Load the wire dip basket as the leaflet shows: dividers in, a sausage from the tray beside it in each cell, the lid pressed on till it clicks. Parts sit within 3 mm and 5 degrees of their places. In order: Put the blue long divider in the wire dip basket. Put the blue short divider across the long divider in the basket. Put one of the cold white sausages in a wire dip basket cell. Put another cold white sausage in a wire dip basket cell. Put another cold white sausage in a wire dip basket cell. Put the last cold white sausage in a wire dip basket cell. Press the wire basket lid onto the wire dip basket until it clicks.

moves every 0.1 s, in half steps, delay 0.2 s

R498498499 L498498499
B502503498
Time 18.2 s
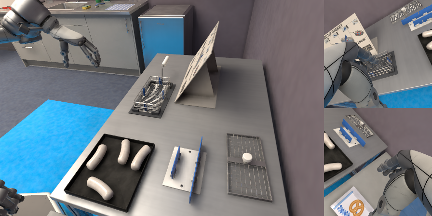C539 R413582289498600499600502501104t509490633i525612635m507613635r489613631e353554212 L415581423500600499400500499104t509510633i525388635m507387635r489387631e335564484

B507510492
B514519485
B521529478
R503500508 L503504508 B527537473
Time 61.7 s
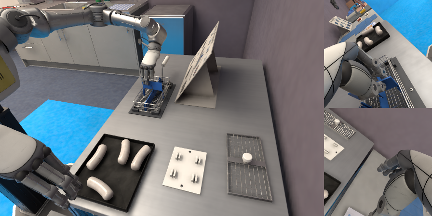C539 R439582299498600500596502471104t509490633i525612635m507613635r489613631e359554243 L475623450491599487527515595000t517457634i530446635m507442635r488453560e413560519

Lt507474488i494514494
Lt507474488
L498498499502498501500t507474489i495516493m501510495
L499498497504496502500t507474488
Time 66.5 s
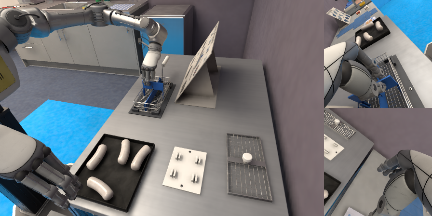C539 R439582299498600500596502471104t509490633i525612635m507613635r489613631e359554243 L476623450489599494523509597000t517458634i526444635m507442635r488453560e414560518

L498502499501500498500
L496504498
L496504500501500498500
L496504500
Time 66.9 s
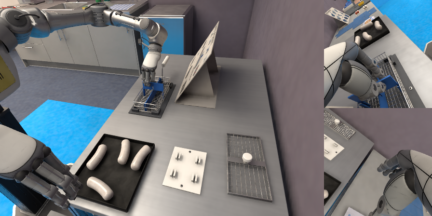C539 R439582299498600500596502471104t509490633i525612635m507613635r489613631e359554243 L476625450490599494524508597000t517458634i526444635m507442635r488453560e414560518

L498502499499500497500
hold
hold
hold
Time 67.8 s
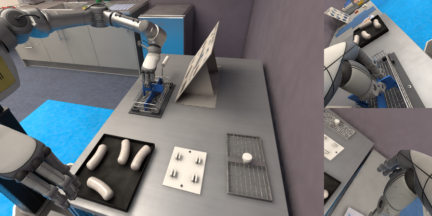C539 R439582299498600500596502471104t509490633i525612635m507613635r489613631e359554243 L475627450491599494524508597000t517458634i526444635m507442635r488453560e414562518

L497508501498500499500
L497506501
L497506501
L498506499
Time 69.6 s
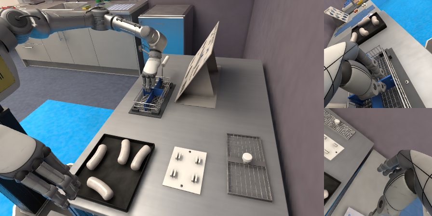C539 R439582299498600500596502471104t509490633i525612635m507613635r489613631e359554243 L476633450491599493524509597000t517458634i526444636m507442635r488453560e414565517

L499504502t501489496
L497504501t501489497
L496506500t501489497
L496506498t501489497
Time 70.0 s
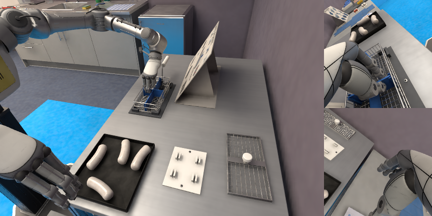C539 R439582299498600500596502471104t509490633i525612635m507613635r489613631e359554243 L476635450491599493524509597000t517458634i526444636m507442635r488453560e414566517

Lt501489496
L497504501t501489496
Lt501489496
Lt501489496
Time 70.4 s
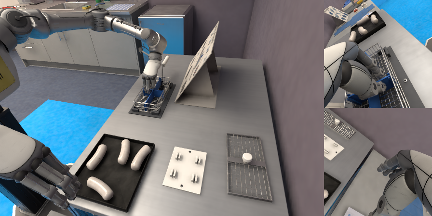C539 R439582299498600500596502471104t509490633i525612635m507613635r489613631e359554243 L475635450491599493524509597000t517458634i526444636m507442635r488453560e414566517

Lt500495498i499503499m500503498
Lt500500501i499500500m500500501
Lt500501500i500499500m500499500
Lm500499500
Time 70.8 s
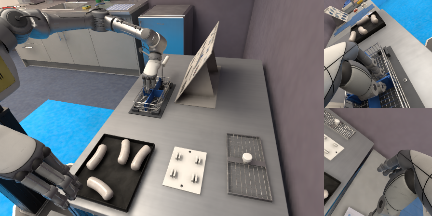C539 R439582299498600500596502471104t509490633i525612635m507613635r489613631e359554243 L475635450491599493524509597001t517459635i525443636m507442636r488453560e414566517

Lt500500499i500499499m500499499
Lt500501500i500498500m500498500
Lt499505500i500494500m500495500
Lt499508500i500490500m500492500r500502505
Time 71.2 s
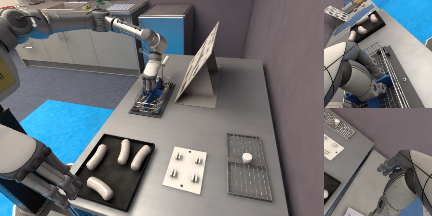C539 R439582299498600500596502471104t509490633i525612635m507613635r489613631e359554243 L475636450491599493524509597003t517460634i526441635m507440635r488453560e414566517

Lt499508500i500490500m500491500r501503507
Lr501502506
Lr500501506
Lr500501505
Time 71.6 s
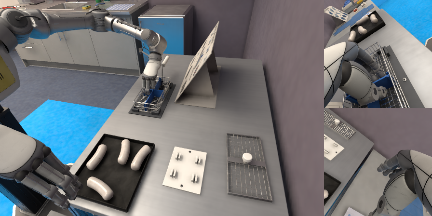C539 R439582299498600500596502471104t509490633i525612635m507613635r489613631e359554243 L475636450491599493524509597021t515468634i526431635m507431635r489456567e414566517

hold
hold
L498482499
L498466499e504484500
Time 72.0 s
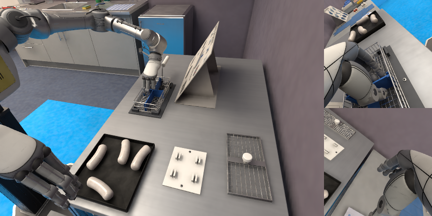C539 R439582299498600500596502471104t509490633i525612635m507613635r489613631e359554243 L475635450491599493524509597022t515469634i526430635m507430635r489457571e414566517

L498456499e506474501
L497452496
L495450493499504497500
L494446486501506494500
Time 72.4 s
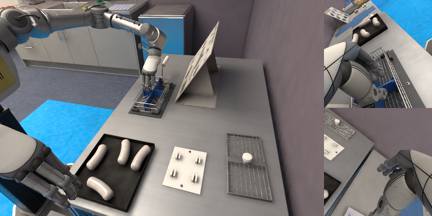C539 R439582299498600500596502471104t509490633i525612635m507613635r489613631e359554243 L476627450492599494524508597022t515469634i526430635m507430635r489457571e414561518

L490442477502508492500
L487442473502506492500
L491462482503504495500
L496486495501502498500
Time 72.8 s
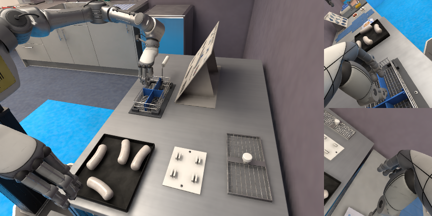C539 R439582299498600500596502471104t509490633i525612635m507613635r489613631e359554243 L474615446497600495529506595022t515469634i526430635m507430635r489457571e413555519

hold
hold
L486500452500502500500t500501500i500498500m500498500
L474500406500506500500t499505500i500495500m500495500
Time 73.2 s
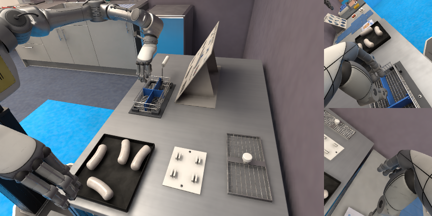C539 R439582299498600500596502471104t509490633i525612635m507613635r489613631e359554243 L474614444498600495530505595022t515469634i526430635m507430635r489457571e413555519

L474498390501508498500t499508500i500492500m500492500e544524458
L475494392501508498500t499509500i500491500m500492500e547518452
L474494399500508500500i500494500m500494500
L471498404500508500500
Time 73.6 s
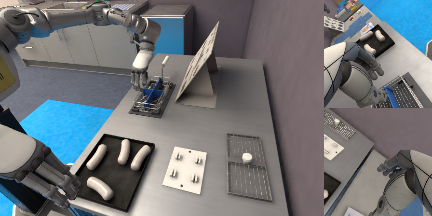C539 R439582299498600500596502471104t509490633i525612635m507613635r489613631e359554243 L469614423498600497535504594037t514476634i526423635m507423635r489457571e422559511

L473500408501506498500
L480500408499506497500
L481502411498508499500
L478504412500508500500
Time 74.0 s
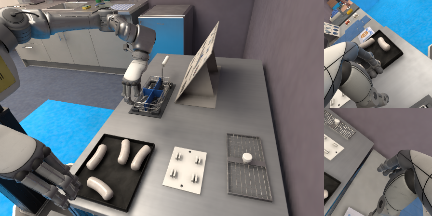C539 R439582299498600500596502471104t509490633i525612635m507613635r489613631e359554243 L464614403498600498540503592043t514479634i526420635m507420635r489457571e431565500

L476502416501506498500
L476498420499506497500e531508440
L477498423498508499500e529510434
L479500424500508500500e528514429
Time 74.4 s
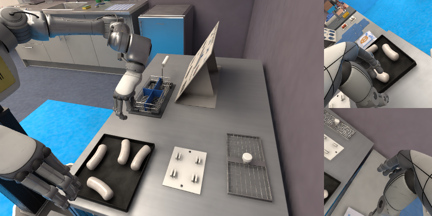C539 R439582299498600500596502471104t509490633i525612635m507613635r489613631e359554243 L460615384498600499545502589043t514479634i526420635m507420635r489457571e438568486

L479500424501506498500
L478498425499508497500
L479498431499508497500
L477498436501506498500
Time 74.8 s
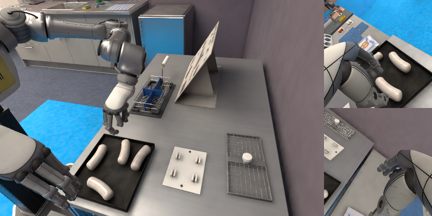C539 R439582299498600500596502471104t509490633i525612635m507613635r489613631e359554243 L455615366498600499550501586043t514479634i526420635m507420635r489457571e444571470

L478498442500506500500
L480496447498508499500
L482498448499508497500
L482500448501506498500
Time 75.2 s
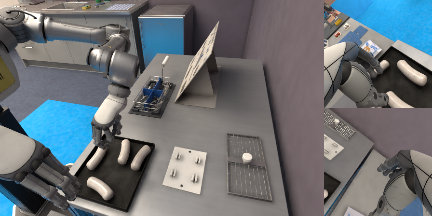C539 R439582299498600500596502471104t509490633i525612635m507613635r489613631e359554243 L451615351499600500556500583043t514479634i526420635m507420635r489457571e446572457

L484504449500504500500
L484506449
L486514452
L486524457e497508458
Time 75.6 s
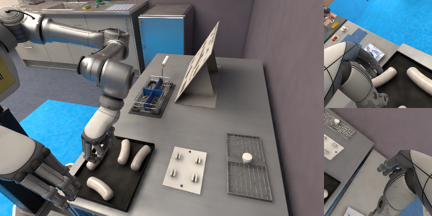C539 R439582299498600500596502471104t509490633i525612635m507613635r489613631e359554243 L448616340499600501558500581043t514479634i526420635m507420635r489457571e447572445

L484532460
L483538464
L486540466
L489536469
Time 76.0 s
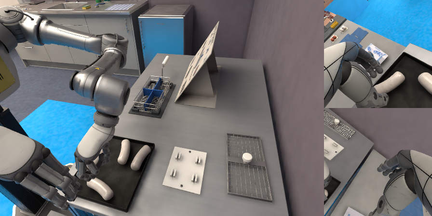C539 R439582299498600500596502471104t509490633i525612635m507613635r489613631e359554243 L444623331499600501558500581043t514479634i526420635m507420635r489457571e446575436

L492522485
hold
L498498504
hold
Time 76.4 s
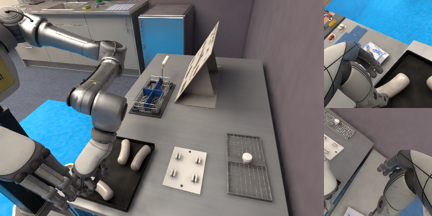C539 R439582299498600500596502471104t509490633i525612635m507613635r489613631e359554243 L443629326499600501558500581043t514479634i526420635m507420635r489457571e444578432

hold
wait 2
L500498504
hold
hold
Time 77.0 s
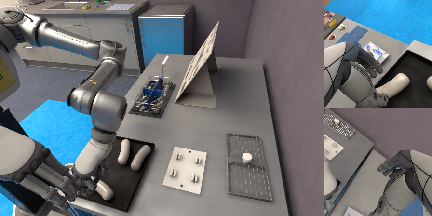C539 R439582299498600500596502471104t509490633i525612635m507613635r489613631e359554243 L443629326499600500558500581043t514479634i526420635m507420635r489457571e444578432

hold
L498510504
L498522504
L498528504
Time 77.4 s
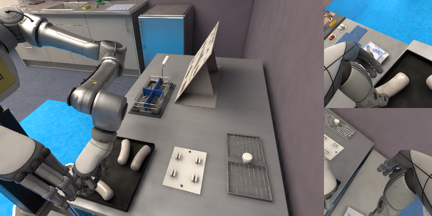C539 R439582299498600500596502471104t509490633i525612635m507613635r489613631e359554243 L443630327499600500558500581043t514479634i526420635m507420635r489457571e444579432

L499526502
L498528504
L498526504
L496514503
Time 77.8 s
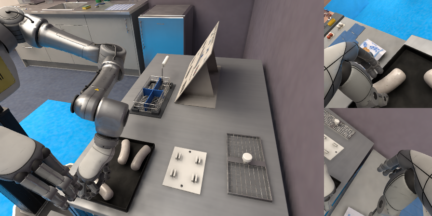C539 R439582299498600500596502471104t509490633i525612635m507613635r489613631e359554243 L443637327499600501558500581043t514479634i526420635m507420635r489457571e443583432

L496504503
hold
L499500502
Lt501497500i500502500m500500501
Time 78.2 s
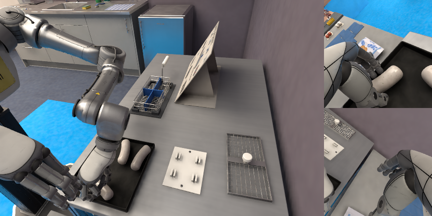C539 R439582299498600500596502471104t509490633i525612635m507613635r489613631e359554243 L443638327499600500558500581042t514479634i526420635m507421635r489457571e442584432

Lt501494500i500505500m500504501
Lt501494500i500505500
Lt501495500i500505500m500505500
Lt501496500i500505500m500506500
Lt500499500i500505500m500506500
